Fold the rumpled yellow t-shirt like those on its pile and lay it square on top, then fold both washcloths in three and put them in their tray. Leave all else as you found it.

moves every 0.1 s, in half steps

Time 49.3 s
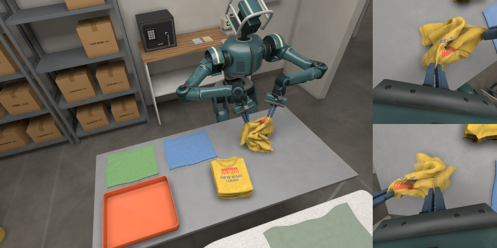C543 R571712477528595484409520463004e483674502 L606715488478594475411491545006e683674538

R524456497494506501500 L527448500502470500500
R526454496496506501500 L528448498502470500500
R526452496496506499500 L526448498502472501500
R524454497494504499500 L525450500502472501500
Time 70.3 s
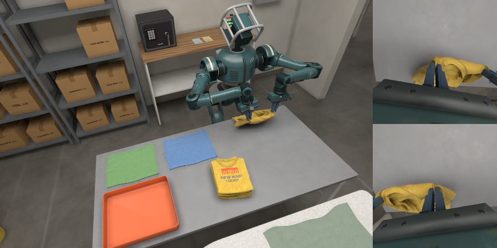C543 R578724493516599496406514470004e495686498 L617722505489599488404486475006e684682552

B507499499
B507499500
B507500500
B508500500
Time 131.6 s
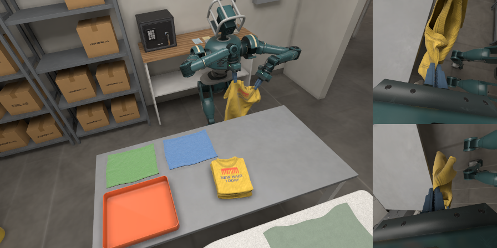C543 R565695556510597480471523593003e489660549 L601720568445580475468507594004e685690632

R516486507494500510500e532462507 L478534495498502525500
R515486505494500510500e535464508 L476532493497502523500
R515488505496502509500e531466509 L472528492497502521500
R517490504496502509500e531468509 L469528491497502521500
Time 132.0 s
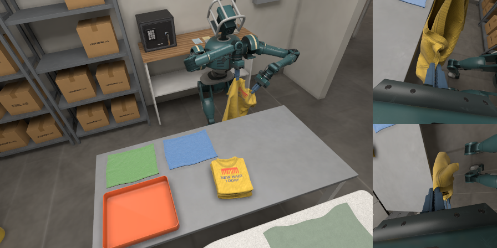C543 R568692558502597476470524592003e496652551 L595727566431568475469504595004e684696635

R519492502496500507500e531470511 L471528488497502521500
R517492502496500507500e526472513 L473526488498502517500
R513490505496500507500e522472513 L473522490499502515500
R509490504e517474512 L475516491499500513500
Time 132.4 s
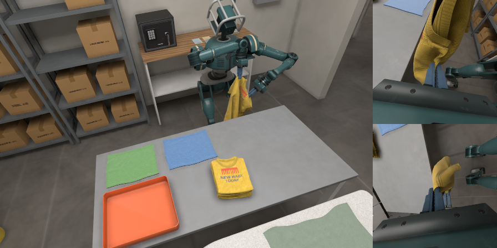C543 R572690558496596473469525592003e502645553 L589733564422557475470501595004e682703633

R507494503499500502500e511480510 L480512494498500511500
R504498501499502502500e508488506 L489506496
R502498500
hold
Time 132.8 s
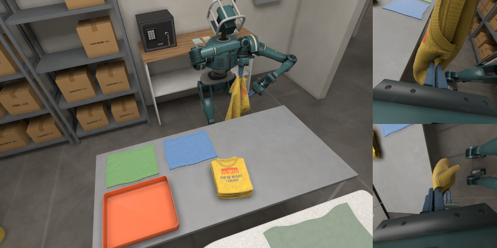C543 R573689559495596472469525592003e503643555 L586735563419553474470500595004e681705633

hold
hold
hold
hold
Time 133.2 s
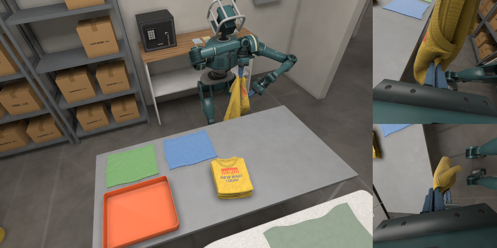C543 R573689559495596472469526592003e503643555 L586735563420554474470500595004e681705633

hold
hold
hold
hold
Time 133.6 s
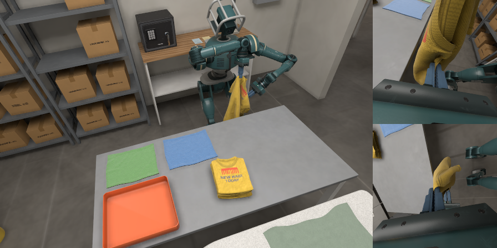C543 R573689559495596472469526592003e503643555 L586735563420554474470500595004e681705633

hold
hold
hold
hold
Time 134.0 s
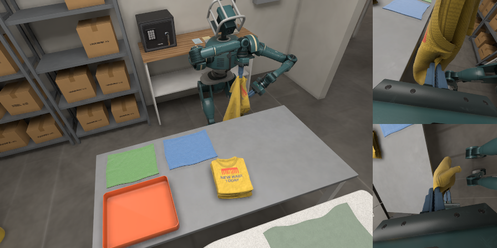C543 R573689559495596472469526592003e503643555 L586735563420554474470500595004e681705633

hold
hold
hold
hold
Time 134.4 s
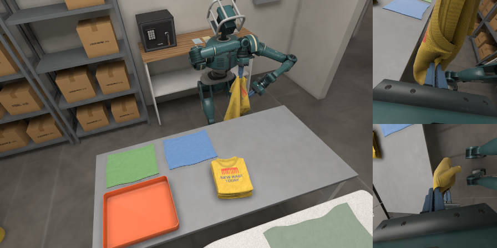C543 R573689559495596472469526592003e503643555 L586735563420554474470500595004e681705633

hold
hold
hold
hold
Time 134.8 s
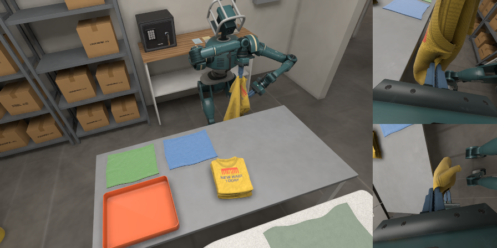C543 R573689559495596472469526592003e503643555 L586735563420554474470500595004e681705633

hold
hold
hold
L500500500500500502540
L500500500500500502540
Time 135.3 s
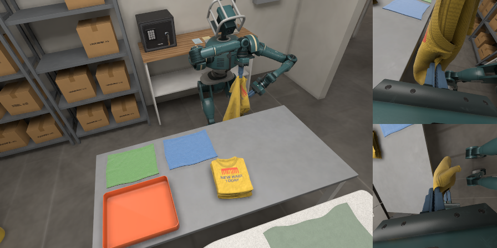C543 R573689559495596472469526592003e503643555 L586735563419553474470500595006e681705633

L500500500500500500540
L500500500500500498536
hold
hold
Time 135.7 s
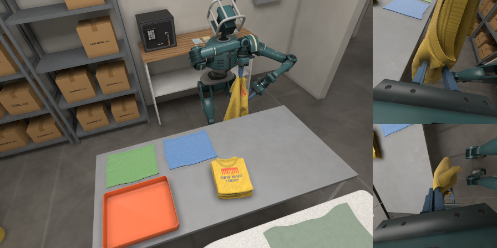C543 R573689559495596472469526592003e503643555 L586735563420554474470500595037e681705633

hold
hold
hold
hold
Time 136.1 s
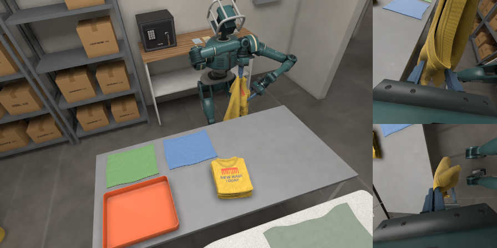C543 R573689559495596472469526592003e503643555 L586735563420554474470500595050e681705633

hold
hold
hold
hold
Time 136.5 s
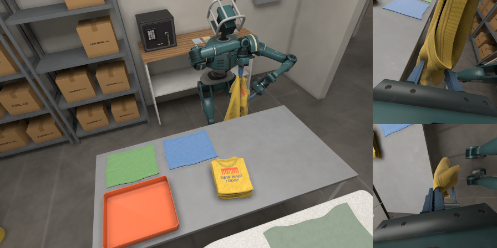C543 R573689559495596472469526592003e503643555 L586735563420554474470500595050e681705633

hold
hold
hold
hold
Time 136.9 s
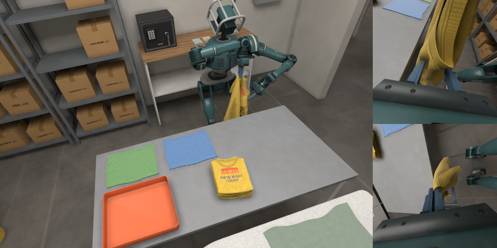C543 R573689559495596472469526592003e503643555 L586735563420554474470500595050e681705633

hold
hold
hold
hold
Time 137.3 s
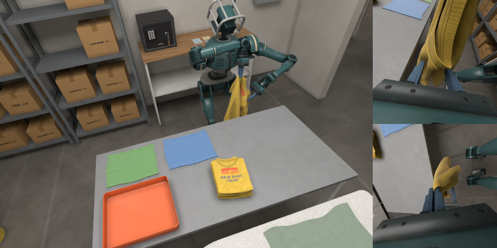C543 R573689559495596472469526592003e503643555 L586735563420554474470500595050e681705633

hold
hold
hold
hold
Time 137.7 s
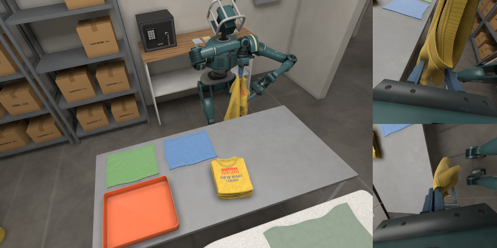C543 R573689559495596472469526592003e503643555 L586735563420554474470500595050e681705633

hold
hold
hold
hold
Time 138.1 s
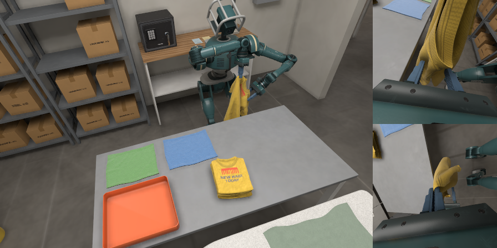C543 R573689559495596472469526592003e503643555 L586735563420554474470500595050e681705633

hold
hold
hold
hold
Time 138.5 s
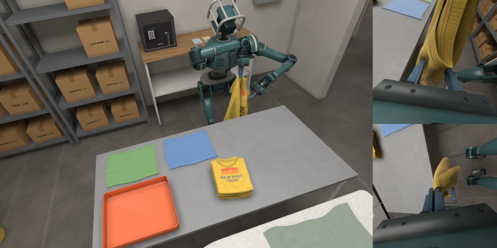C543 R573689559495596472469526592003e503643555 L586735563420554474470500595050e681705633

hold
hold
hold
hold
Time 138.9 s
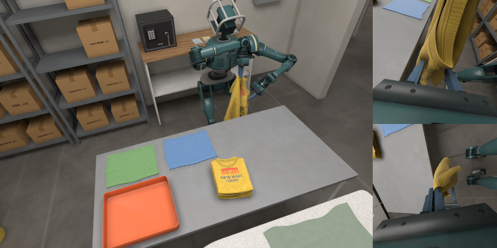C543 R573689559495596472469526592003e503643555 L586735563420554474470500595050e681705633

hold
hold
hold
hold
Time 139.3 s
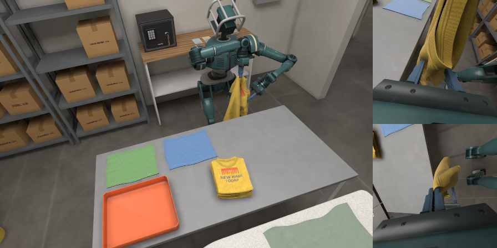C543 R573689559495596472469526592003e503643555 L586735563420554474470500595050e681705633

hold
hold
hold
hold
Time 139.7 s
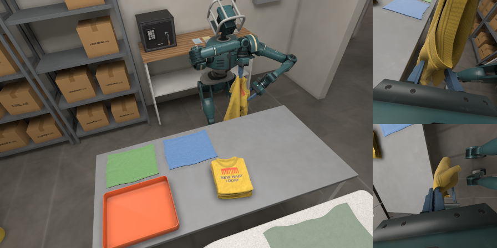C543 R573689559495596472469526592003e503643555 L586735563420554474470500595050e681705633

hold
hold
hold
hold
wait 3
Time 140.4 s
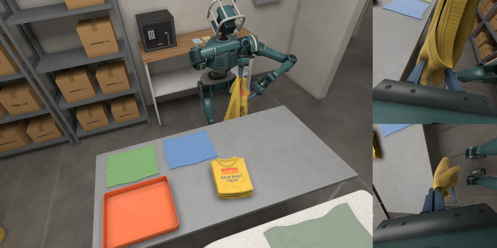C543 R573689559495596472469526592003e503643555 L586735563420554474470500595050e681705633

hold
hold
hold
hold
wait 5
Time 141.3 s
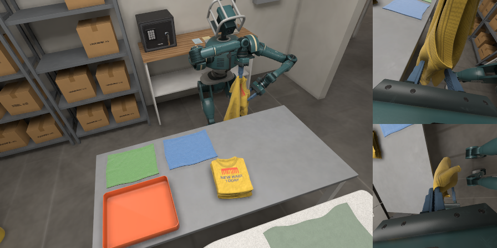C543 R573689559495596472469526592003e503643555 L586735563420554474470500595050e681705633

L502502500499500504500
L504502499498500509500
L505504497496502511500
L507506494495502513500
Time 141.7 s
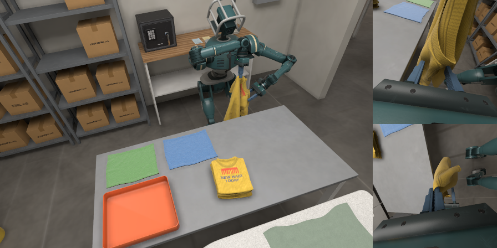C543 R573689559495596472469526592003e503643555 L587735562416547474470500596050e681707635

L507506496495500513500
L509504496497500513500
L509502496496500511500
L507500496496500509500
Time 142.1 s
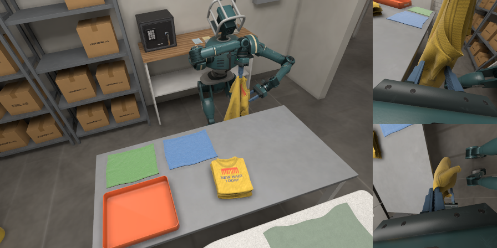C543 R573689559495596472469526592003e503643555 L589736562412538473470500596050e680711638

hold
L500500500500500502500
hold
hold
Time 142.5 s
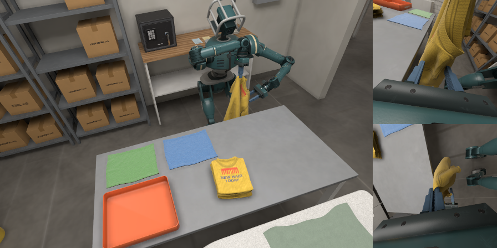C543 R573689559495596472469526592003e503643555 L589736561411537472470500596050e680712639

hold
hold
hold
hold
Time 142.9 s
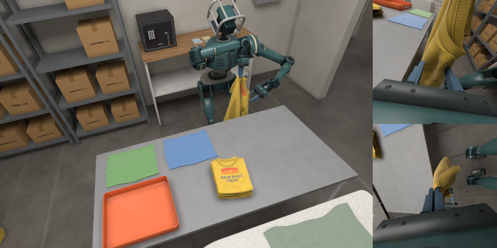C543 R573689559495596472469526592003e503643555 L589736561411537472470500596050e680712639

L500500500500500500460
L500500500500500500460
L500500500500500500460
L500500500500500500490
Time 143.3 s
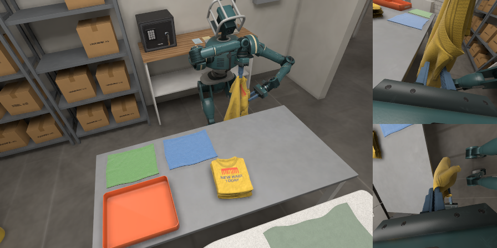C543 R573689559495596472469526592003e503643555 L589736561411537472470500596023e680712639

L500500500500500500490
L500500500500500500475
hold
hold
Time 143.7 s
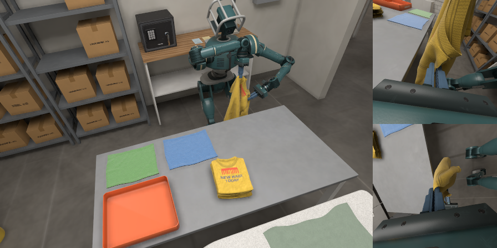C543 R573689559495596472469526592003e503643555 L589736561411537472470500596003e680712639

hold
hold
hold
hold
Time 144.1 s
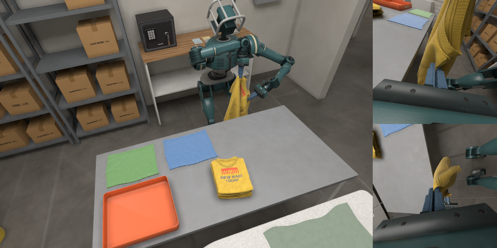C543 R573689559495596472469526592003e503643555 L589736561411537473470500596003e680712639

hold
hold
hold
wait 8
R495504497502500500500 L507498503501500496500
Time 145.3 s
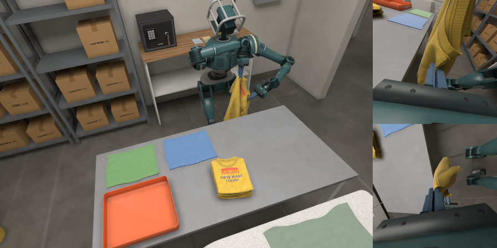C543 R573689559495596472469526592003e503643555 L589736561411537473470500596003e680712639

R488508494503500497500 L515496505504500489500
R484512493505498495500 L519494504505500485500
R484516493505498495500 L522492505504500483500
R484518491507500494500 L524492507506500480500
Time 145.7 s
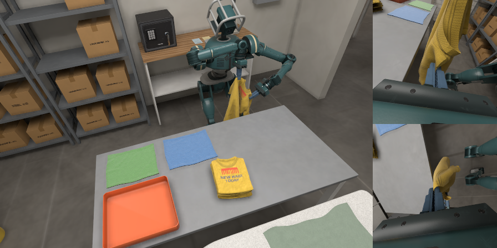C543 R570692557498597475469523592003e498646553 L593735562416547474470500595003e682706639

R481520490509500494500 L526490506508500480500
R481524490509498494500 L525488509509500477500
R482530492509498494500 L525488509508500473500
R482532492509500494500 L524490507508500472500
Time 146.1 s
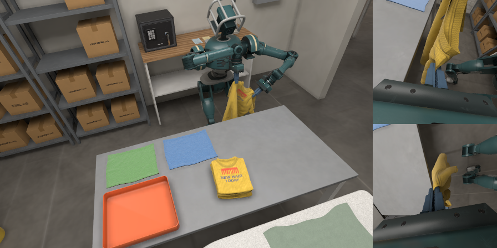C543 R566698555503598481469518593003e491651551 L599732564426563477470500595003e684700638

R483534490508500492500 L523488503510500471500
R487534489510498491500 L519486502510502471500e500472471
R489536488512498491500 L517488502508500472500e497472470
R489536490512500491500 L517488502508500473500
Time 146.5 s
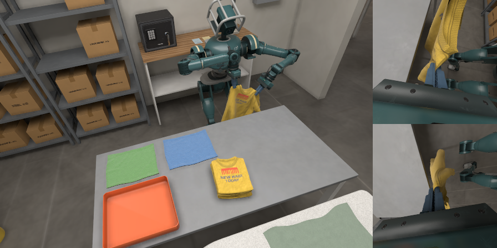C543 R563705553509599490470513594003e483659550 L604730565441579482470500595003e684694632

R490536492512500491500 L515488501508500473500
R492538492510498491500 L513486501508500473500
R492540492510498491500 L511486502509500475500
R494536493510500491500 L509488502507500478500
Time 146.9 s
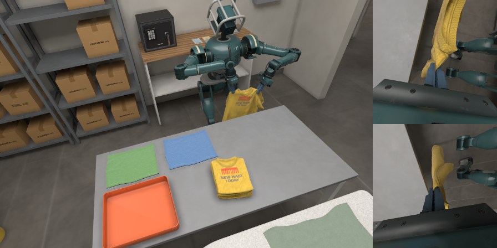C543 R561714551516599498470506595003e477667550 L606727565458590487470500595003e682690625

R495534495510500491500 L506490501505500478500
R497532495508500492500 L506490499506500480500
R497530495507500494500 L504492499507500484500
R499524496505498497500 L502494500505500487500
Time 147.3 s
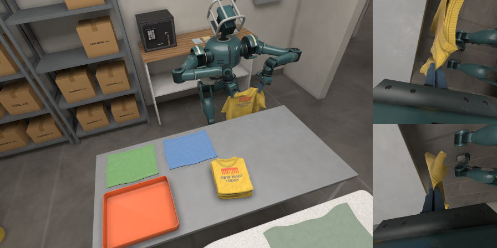C543 R560721550521598505470502595003e473673551 L608725565472596491470500595003e679686618

R500520498505500497500 L502494501504500489500
R500512500503500497500
L500500500500500498500
hold
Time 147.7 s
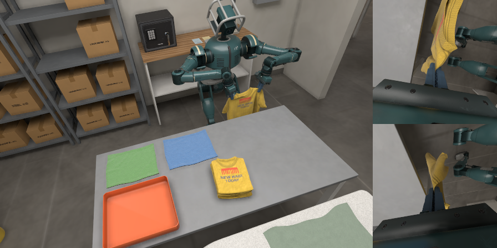C543 R560724549523597507469500595003e472675551 L608724565477597493470500595003e678685616

hold
hold
hold
hold
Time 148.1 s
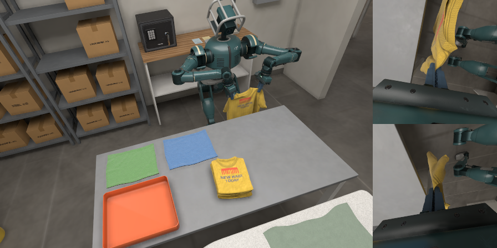C543 R560724549523597507469500595003e472675551 L608724565477597493470500595003e678685616

hold
hold
hold
hold
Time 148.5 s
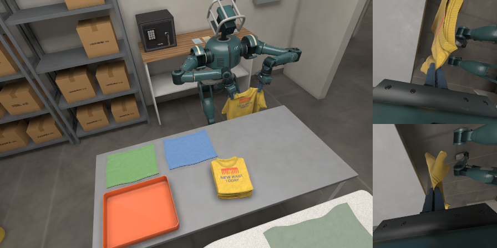C543 R560724549523597507469500595003e472675551 L608724565477597493470500595003e678685616

hold
hold
hold
hold
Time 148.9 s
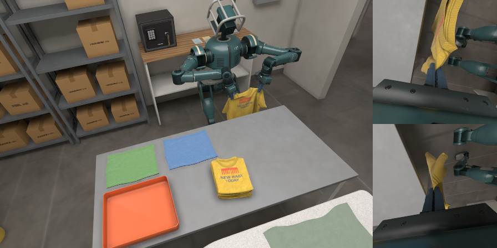C543 R560724549523597507469500595003e472675551 L608724565477597493470500595003e678685616

hold
hold
hold
hold
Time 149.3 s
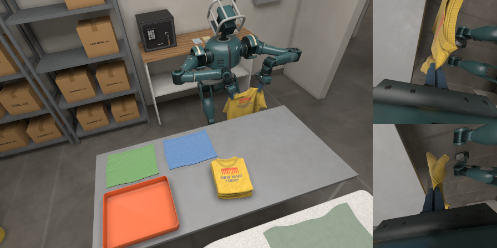C543 R560724549523597507469500595003e472675551 L608724565477597493470500595003e678685616

hold
hold
hold
hold
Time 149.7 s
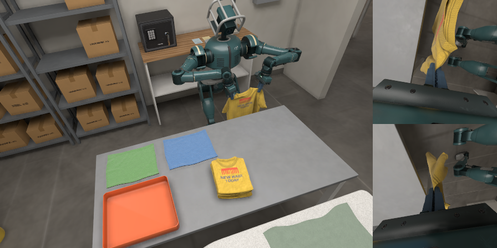C543 R560724549523597507469500595003e472675551 L608724565477597493470500595003e678685616

hold
hold
hold
hold
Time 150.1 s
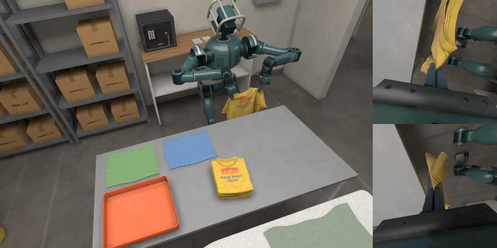C543 R560724549523597507469500595003e472675551 L608724565477597493470500595003e678685616

hold
hold
hold
hold
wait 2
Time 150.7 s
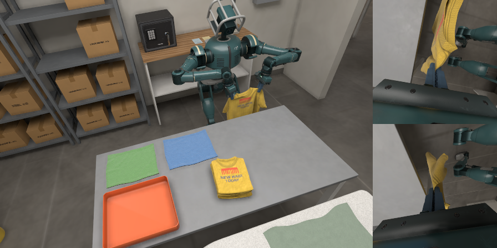C543 R560724549523597507469500595003e472675551 L608724565477597493470500595003e678685616

hold
hold
hold
R500500498e498494500 L501500498501500496500
R501502496e498494500 L501500496502500491500
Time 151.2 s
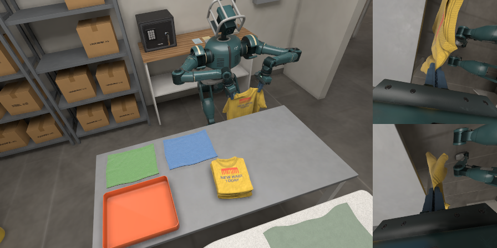C543 R560724549523597507469500595003e472674551 L608724565478597493470500595003e678685615

R503504493501500498500 L503502493504500489500
R502504491501500496500 L504504493505500485500
R502504491501500496500 L504504493506500482500
R501506494 L504504491506500480500
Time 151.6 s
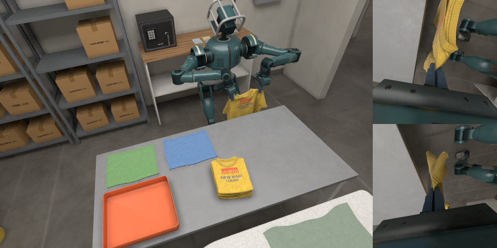C543 R560725548525596508469500595003e472675551 L609725564489599497470500595003e674683610

R502506491501500498500 L506504490506500480500
R502506491501500496500 L506504490506500480500
R502504491501500496500 L504504491506500482500
R501504494 L504504489505500485500
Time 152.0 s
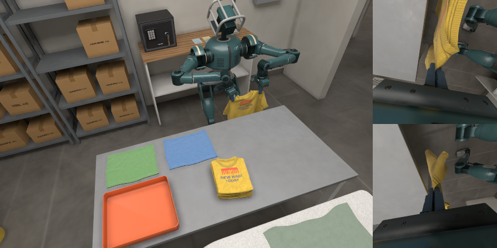C543 R561726546528596509469500595003e471676551 L610726561504600501470500595003e669681603

R501502496501500498500 L504504491503500487500e483484481
R501502496 L503504495504500489500e487480487
hold
hold
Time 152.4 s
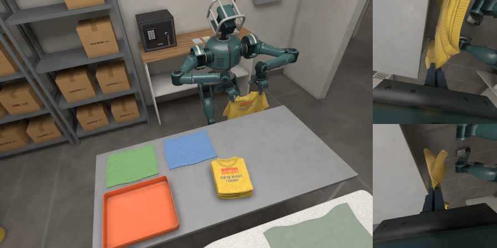C543 R561727545529595509469500595003e471677551 L610727560511599504470500595003e666678600

hold
hold
hold
hold
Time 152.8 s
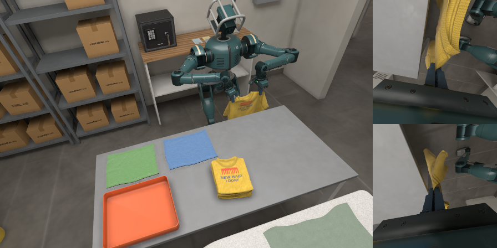C543 R561727545529595509469500595003e471677551 L610727560511599504470500595003e667678600

hold
hold
hold
hold
hold
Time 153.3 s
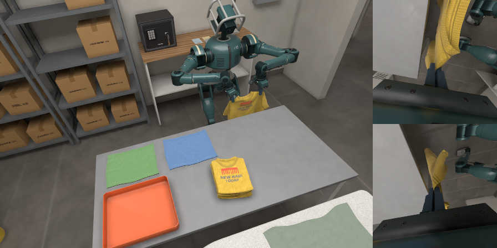C543 R561727545529595509469500595003e471677551 L610727560511599504470500595003e667678600

hold
hold
hold
hold
